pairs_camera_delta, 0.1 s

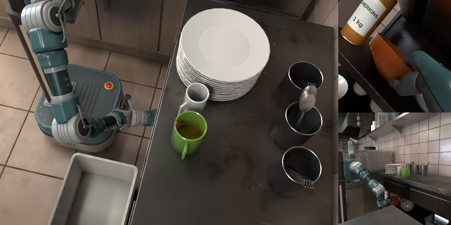R 0 36 1588, 51 35 79, 84 -39 -37, 0, tips 15 45 123, 20 58 124, 4 57 124, -12 56 121, -28 60 108. Camera 1485, 8 -45 -89

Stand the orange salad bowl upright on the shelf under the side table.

position x=+25 y=+2 z=+0 rotation rx=-0.2 ry=-0.2 rz=-1.0 thumb thumb_x=+2 thumb_y=+35 thumb_z=-22 index index_x=+0 index_y=-13 index_z=-5 middle middle_x=+0 middle_y=-8 middle_z=-4 ring ring_x=+0 ring_y=-4 ring_z=-1 little little_x=+0 little_y=+0 little_z=+0
